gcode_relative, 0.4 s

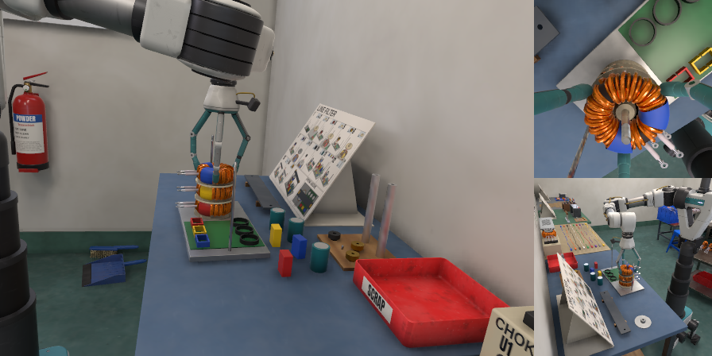R 475 -117 118, -1 0 -100, -100 -9 1, 84, tips 0 -44 198, 43 27 199, -43 26 199. Base. Camera 97 -971 373, 50 82 -27, 86 -50 9

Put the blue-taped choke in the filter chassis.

G91 G1 X1.0 Y1.0 Z-2.5 A-0.2 B0.4 C0.0 S68.9
